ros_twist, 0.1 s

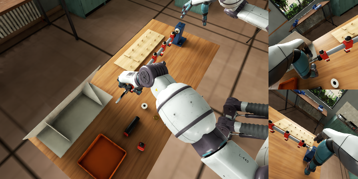R 690 -76 1063, 0 0 -100, 100 0 0, 119, tips 21 -14 152, 30 130 154, 6 130 155. L 753 517 961, 0 0 -100, -100 -8 0, 19, tips 24 -31 133, 25 -85 135, 9 -54 93. Camera 502 851 1619, 30 -45 -84, -82 -57 1

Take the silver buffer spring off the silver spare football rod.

right_twist: {linear: {x: 0.000, y: 0.000, z: 0.000}, angular: {x: 0.00, y: 0.00, z: 0.00}}
right_gripper: {position: 0.119}
right_thumb: {thumb_x: 0.000, thumb_y: 0.000, thumb_z: 0.000}
right_index: {index_x: 0.000, index_y: 0.000, index_z: 0.000}
right_middle: {middle_x: 0.000, middle_y: 0.000, middle_z: 0.000}
left_twist: {linear: {x: 0.053, y: 0.003, z: -0.060}, angular: {x: -0.02, y: 0.01, z: -0.21}}
left_gripper: {position: 0.018}
left_thumb: {thumb_x: 0.000, thumb_y: 0.000, thumb_z: 0.000}
left_index: {index_x: 0.000, index_y: 0.000, index_z: 0.000}
left_middle: {middle_x: 0.000, middle_y: 0.000, middle_z: 0.000}
